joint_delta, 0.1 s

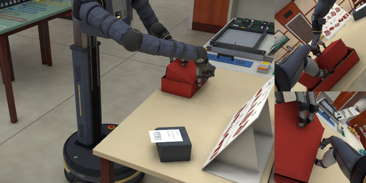R joints 77 18 -97 63 119 -48 -60, 588 12 855, 1 7 -100, 2 100 7, 44, tips 15 17 124, 24 76 126, 7 77 125, -10 40 66, -22 39 59. L joints 17 26 -51 133 -10 -74 44, 450 35 911, 39 -12 -91, -87 28 -41, 58, tips 15 -10 124, 24 -84 126, 7 -82 125, -10 -41 66, -21 -39 60. Torso joints 700. Base. Camera 1098 -1535 1624, -44 77 -46, 87 50 1

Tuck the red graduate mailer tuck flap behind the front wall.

R500500500499500500500501t500500500m501500500r500500500l500500500 L498502500499497505501483t500493500i500505499m499504499r500500497l500500498 B500500500
